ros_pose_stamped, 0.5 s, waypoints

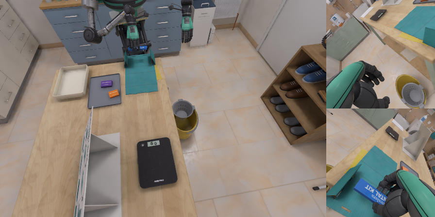R 388 -40 982, 1 0 -100, 98 -22 1, 25, tips 15 27 124, 21 67 125, 4 67 125, -13 66 122, -28 63 109. L 441 281 997, 0 0 -100, -94 34 0, 36, tips 15 -21 124, 21 -72 125, 4 -72 125, -13 -73 122, -28 -75 110. Base. Camera 1352 -198 1657, -52 18 -83, 35 94 -2
right_pose: {position: {x: 0.3878, y: -0.0398, z: 0.9818}, orientation: {x: 0.781, y: 0.624, z: 0.005, w: 0.005}}
right_gripper: {position: 0.0247}
right_thumb: {thumb_x: 0.0151, thumb_y: 0.0272, thumb_z: 0.1240}
right_index: {index_x: 0.0214, index_y: 0.0669, index_z: 0.1253}
right_middle: {middle_x: 0.0043, middle_y: 0.0670, middle_z: 0.1250}
right_ring: {ring_x: -0.0125, ring_y: 0.0663, ring_z: 0.1217}
right_little: {little_x: -0.0280, little_y: 0.0633, little_z: 0.1094}
left_pose: {position: {x: 0.4409, y: 0.2812, z: 0.9975}, orientation: {x: -0.573, y: 0.819, z: 0.000, w: 0.001}}
left_gripper: {position: 0.0361}
left_thumb: {thumb_x: 0.0147, thumb_y: -0.0211, thumb_z: 0.1238}
left_index: {index_x: 0.0215, index_y: -0.0723, index_z: 0.1254}
left_middle: {middle_x: 0.0038, middle_y: -0.0721, middle_z: 0.1250}
left_ring: {ring_x: -0.0126, ring_y: -0.0729, ring_z: 0.1217}
left_little: {little_x: -0.0279, little_y: -0.0751, little_z: 0.1096}
base: {forward: 0.0000, left: 0.0000, turn_left: 0.000}

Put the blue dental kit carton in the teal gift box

right_pose: {position: {x: 0.3745, y: -0.0378, z: 0.9727}, orientation: {x: 0.781, y: 0.624, z: 0.001, w: 0.001}}
right_gripper: {position: 0.0098}
right_thumb: {thumb_x: 0.0151, thumb_y: 0.0395, thumb_z: 0.1206}
right_index: {index_x: 0.0208, index_y: 0.0584, index_z: 0.1227}
right_middle: {middle_x: 0.0044, middle_y: 0.0632, middle_z: 0.1238}
right_ring: {ring_x: -0.0124, ring_y: 0.0639, ring_z: 0.1208}
right_little: {little_x: -0.0279, little_y: 0.0632, little_z: 0.1094}
left_pose: {position: {x: 0.4412, y: 0.2810, z: 0.9969}, orientation: {x: -0.573, y: 0.819, z: 0.000, w: 0.001}}
left_thumb: {thumb_x: 0.0147, thumb_y: -0.0209, thumb_z: 0.1238}
left_middle: {middle_x: 0.0038, middle_y: -0.0722, middle_z: 0.1250}
left_little: {little_x: -0.0279, little_y: -0.0752, little_z: 0.1096}
base: {forward: 0.0001, left: -0.0001, turn_left: 0.000}
